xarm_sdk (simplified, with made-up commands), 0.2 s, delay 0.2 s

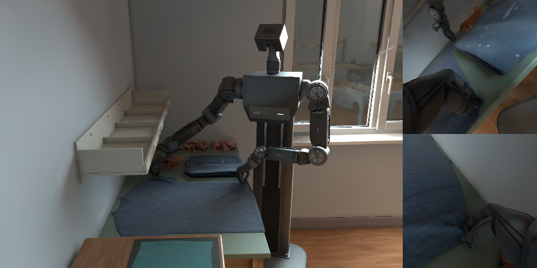R 119 -636 14, 0 -1 -100, 57 -82 0, 0, tips 13 29 105, 18 42 105, 4 42 106, -10 39 103, -23 40 92. L 52 -143 13, 0 0 -100, -21 98 0, 0, tips 13 -27 104, 18 -37 104, 4 -38 105, -10 -39 103, -23 -40 92. Base. Camera 1798 249 867, -90 -32 -31, -33 94 -2
right.set_servo_cartesian([118.6, -635.7, 14.0, 179.8, 0.2, 35.0])
right.set_gripper_position(1)
right.move_thumb(12.8, 29.2, 105.1)
right.move_index(18.2, 42.0, 105.4)
right.move_middle(4.2, 41.8, 106.1)
right.move_ring(-10.2, 39.0, 102.7)
right.move_little(-23.0, 39.9, 91.6)
left.set_servo_cartesian([51.8, -143.4, 13.1, 179.9, 0.2, -168.0])
left.set_gripper_position(0)
left.move_thumb(12.9, -27.0, 103.7)
left.move_index(17.7, -37.3, 103.8)
left.move_middle(3.5, -38.4, 105.0)
left.move_ring(-10.5, -38.9, 102.7)
left.move_little(-22.8, -39.7, 92.1)
base.move(0.0, 0.0, 0.0)

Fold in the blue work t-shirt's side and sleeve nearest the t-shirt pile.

right.set_servo_cartesian([121.3, -634.5, 25.3, 177.1, 0.7, 35.5])
right.set_gripper_position(0)
right.move_thumb(17.8, 66.2, 84.1)
right.move_index(15.2, 23.0, 95.4)
right.move_middle(4.2, 28.8, 99.1)
right.move_ring(-10.1, 39.1, 102.4)
right.move_little(-23.0, 40.4, 91.5)
left.set_servo_cartesian([54.2, -143.2, 19.2, 179.9, -0.8, -167.5])
left.move_thumb(16.9, -60.9, 86.7)
left.move_index(14.5, -20.0, 93.7)
left.move_middle(4.4, -28.4, 99.7)
left.move_ring(-10.4, -38.6, 102.6)
left.move_little(-23.5, -40.4, 92.0)
base.move(0.1, -0.1, 0.0)
